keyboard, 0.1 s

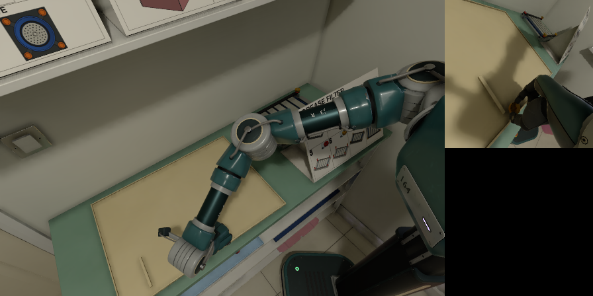R -77 767 258, 0 100 0, 53 0 85, 12, tips 15 25 124, 16 60 125, 6 44 63, -10 42 56, -22 42 51. Base. Camera 1649, -5 76 65, 100 7 0

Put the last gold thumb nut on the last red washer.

> r3 x12
